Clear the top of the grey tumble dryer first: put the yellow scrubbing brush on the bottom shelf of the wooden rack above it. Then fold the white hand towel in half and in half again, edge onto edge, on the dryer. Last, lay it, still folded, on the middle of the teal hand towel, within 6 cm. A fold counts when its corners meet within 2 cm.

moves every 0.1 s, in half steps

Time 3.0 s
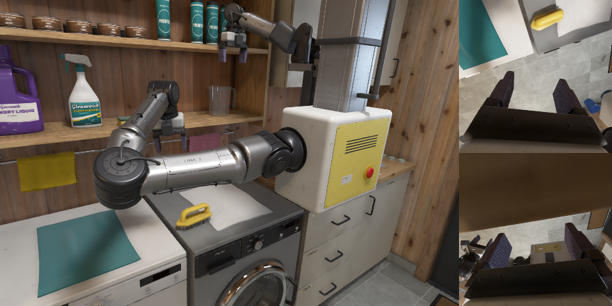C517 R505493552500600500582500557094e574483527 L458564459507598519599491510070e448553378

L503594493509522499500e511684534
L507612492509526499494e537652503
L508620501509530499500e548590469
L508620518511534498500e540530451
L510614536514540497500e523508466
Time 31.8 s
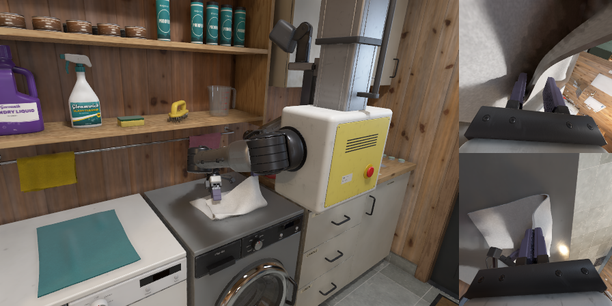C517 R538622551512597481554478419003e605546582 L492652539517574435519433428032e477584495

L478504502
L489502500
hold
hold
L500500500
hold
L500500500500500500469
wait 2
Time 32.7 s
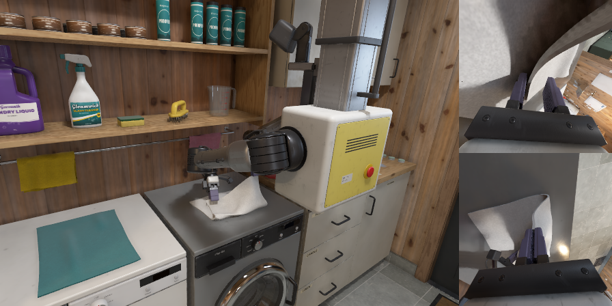C517 R538622551512597481554478419003e605546582 L490652539517574435519433428031e477584495

hold
hold
hold
hold
hold
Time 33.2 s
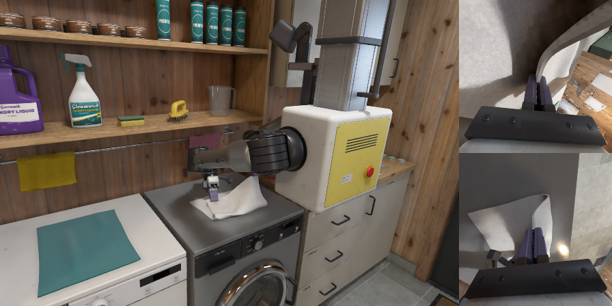C517 R538622551512597481554478419003e605546582 L490652539517574435519433428003e477584495

hold
hold
R499500502 L500490496506498502500
L499478491511492504500
R497500503 L496460483516486508500e434464460
R494500504 L496448477520482510500e424452448
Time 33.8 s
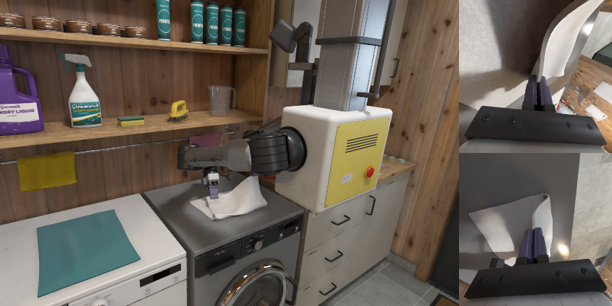C517 R537622552512597481554478419003e605546582 L489646537517581444527441424003e468580490

R493500508 L494442472524480509500e422450441
R495500509 L492440471524480509500
R494502511499500497500 L487438467524480509500
R493502512497500497500 L483438466524480509500
R491504514496500499500 L480440469524480509500
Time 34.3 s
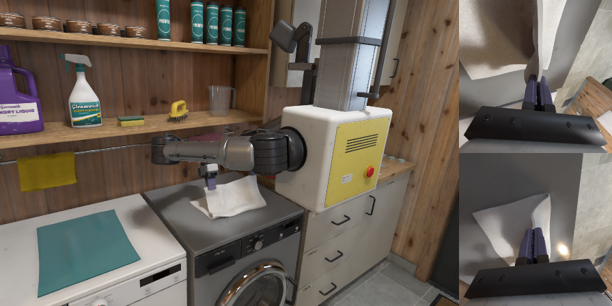C517 R535622555514597480554476419003e603547582 L486629528517593468547464419003e450567471

R489506517496500499500 L477450476521482508500
R481514533493500495500 L470476499511488504500
R471524549491500495500 L461504524501494498500
R466534556491500495500 L461526541495498496500e517510530
R467540554491500495500 L465540547493500497500
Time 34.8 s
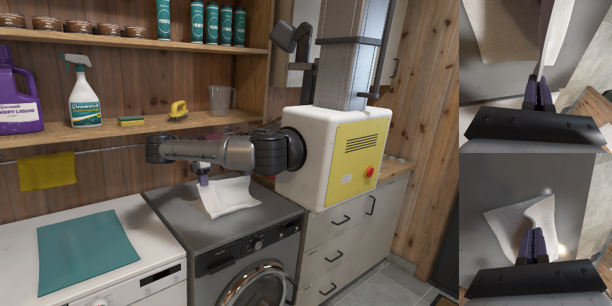C517 R528628566518595473553468421003e597554580 L477628532519594473553467422003e447565466

R471544549493500495500 L469544544494500498500
R476540542495500496500 L473540539495500496500
R481532533497500497500 L477532532
R486522525497500497500 L484524524498500499500
R493512512 L493512512
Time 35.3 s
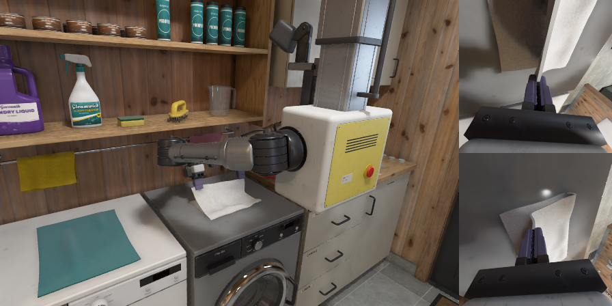C517 R522636575521593469552463423003e588563575 L471637540521593469552463423003e454571476

hold
R499500502
L498500499
hold
hold
hold
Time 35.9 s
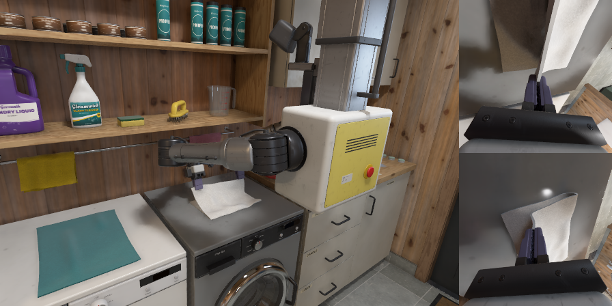C517 R522637576521593469552463423003e587564575 L471637541521593469552463423003e454571477

R494516511 L495514509491500495500
R485532522 L489528517482500491500
R482544530 L487540523481500488500
R480552531 L487548523483502489500
R483552523502502501500 L490548515488502493500
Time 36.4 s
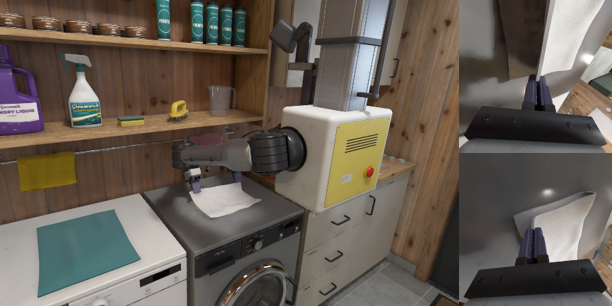C517 R518646581521593468551462423003e579572569 L468645545529586458547449428003e467578489

R487548517 L494544511
R491538512500500500500 L495534507
R493526508500500500521 L496524505499500502519
R496514505 L497512503
L501504503500500500500
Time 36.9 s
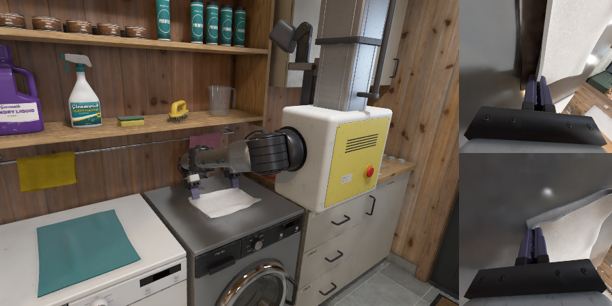C517 R516654584521593468551462423006e571579562 L467653547529585456547447429007e478584496

hold
hold
hold
hold
hold
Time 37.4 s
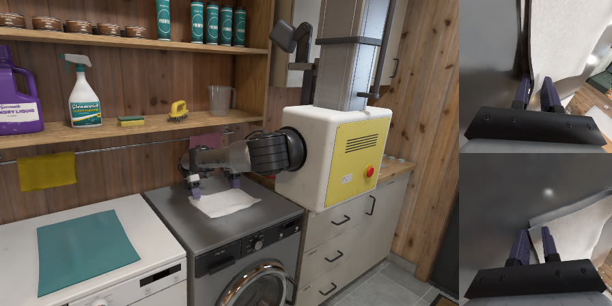C517 R516655584521593469551463422024e571580562 L467653547529585456547447429022e478584496

R501476496500500500514 L502476501500500500515
R505454493499496502517 L506454502502498501521
R515454482502482507500 L511456511503484508500e453464478
R529466462502468511517 L520470516503468516519
R544476446503458514500e574450547 L530480518504458519500
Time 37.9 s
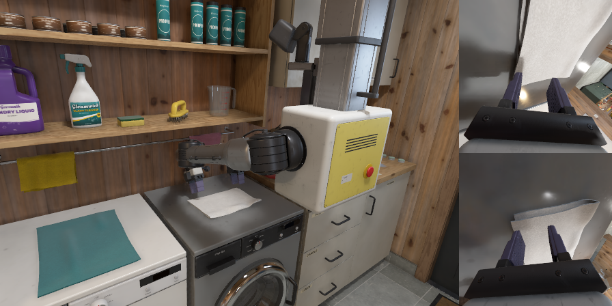C517 R520646578520595474565468432042e582570571 L470644550529588462562453437046e469578491

R549480437503452516500e571454539 L533482519505452521504
R548480435502450518500e567460532 L530482522506450524500
R546480436503450520503 L531484525506450524504
R544484440504450519500 L537486527506450524500
R543488443503448516500 L541488528506450524500
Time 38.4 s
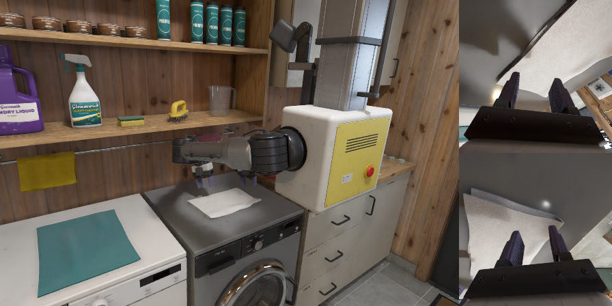C517 R532641563513598484592482465045e599560580 L479640556523595477590471468053e464573488

R535492451502448518500 L544492530504450523500
R529494457504450519500 L553496535504450523500
R526500465504450519500 L570500546506450524500e539486538
R521504472504450519500 L583504553506450524503e556488549
R514510480504450517500 L590508555506450524500e573496555
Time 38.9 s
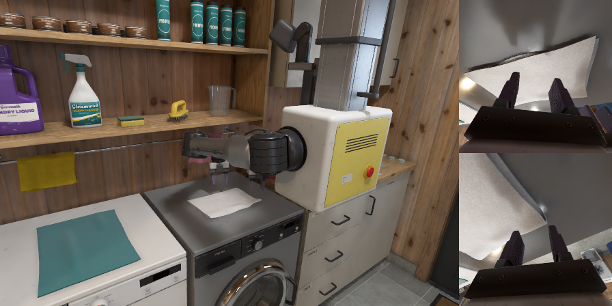C517 R541640551500600492598502518045e608558583 L498640569506599490598496519053e473569497

R510512485504452517500 L592512556506452524500e588504557
R507512488503454516500 L586512554505456521500e597506554
R506514489503458516500 L580514547506460519500
R504518491502468511500 L561516536504468517500
R504522491502480507500 L538524523502478511500
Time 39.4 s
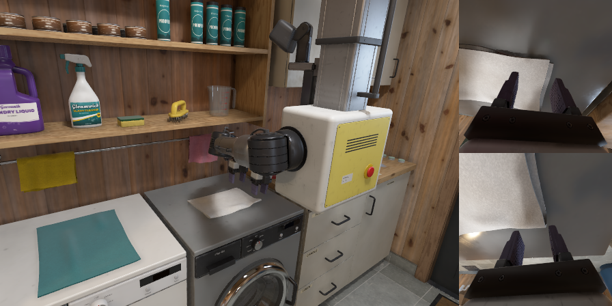C517 R543644548490599493584513553045e612560583 L518644582491599493584511553056e497572510

R500526494500490504500 L519528512502488505500
R501528498 L505528504
R500518500 L498516499
hold
L499500502
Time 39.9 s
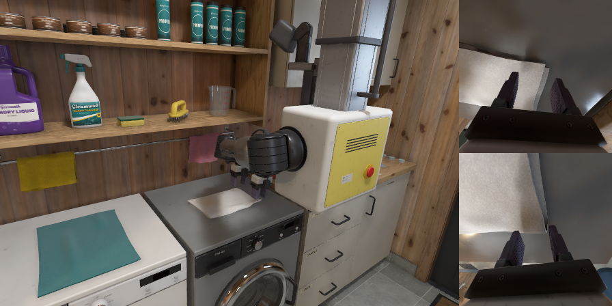C517 R543649548488599493582514555045e612563583 L519649583490599494582512556056e503576511

hold
hold
R500508504e500500500 L499510504
R503520510e500504500 L497520507
R504528512 L500528506
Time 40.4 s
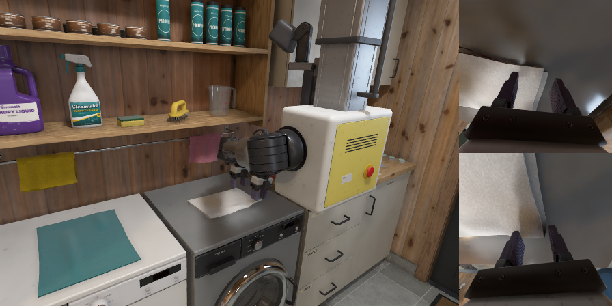C517 R543652549489599493582514555045e612564583 L519652584490599494582512555056e506577511

R505530510 L498530506
R502526505 L497528503
R501522503 L499522502
R499516502 L500516500
R500510500499500502492 L500510500499500502488
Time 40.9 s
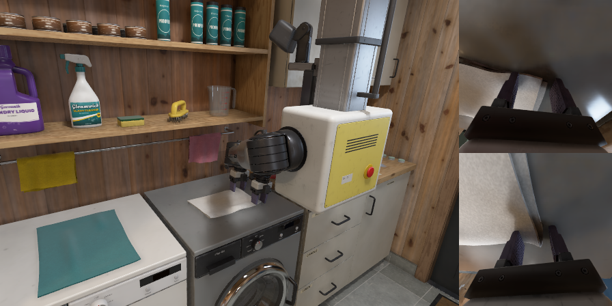C517 R544657550488599492582514555045e612567582 L519657584490599493582512555056e513582512

R498508499
R496508499499500502483 L498508499499500502477
R494508498499500504500 L495508496
R489508494495500507476 L489508494498500506466
R486506491495500509500 L483506489495500509500
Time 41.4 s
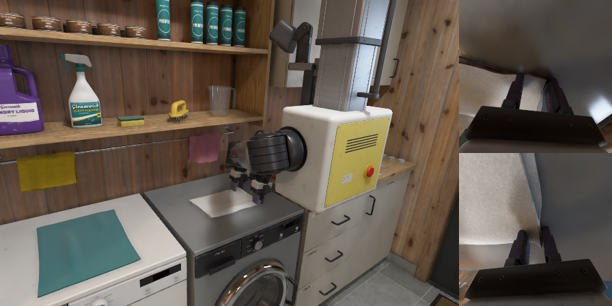C517 R543657550486599491582517555022e613568582 L518657584488599492582515555035e515583512

R489506489495500509490 L483506487495500509490
R493506491495500509490 L485506488494500511490
R493506491495500507491 L487506489493500512490
R491506490497500503493 L490504488495500509490
R492506488497500501494 L486504486497500503490
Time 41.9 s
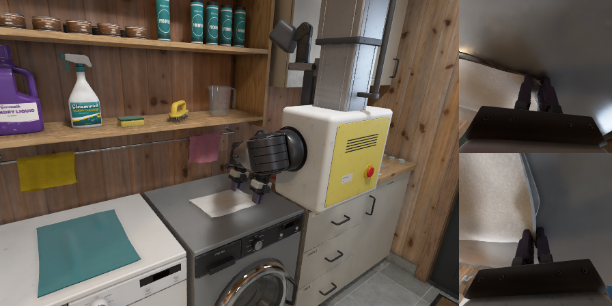C517 R541657549479597488581524554008e614569582 L515657582480597487581524554015e518583512

R491508490498500499495 L487504489499500502492
L494506493500500500493
L501506496500500500495
R505508498
hold
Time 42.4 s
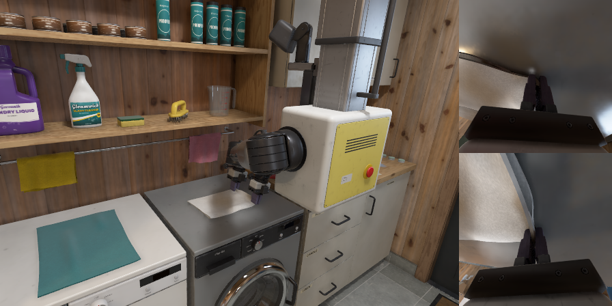C517 R539657548479597487580525554005e613570582 L514657582480597486581524554006e515582512

R505508498499500497490
hold
R505506498 L502506494501500498490
R500492494500500496500 L498494493503500497500
R493474489503500493500 L491476490504500495500e431470495
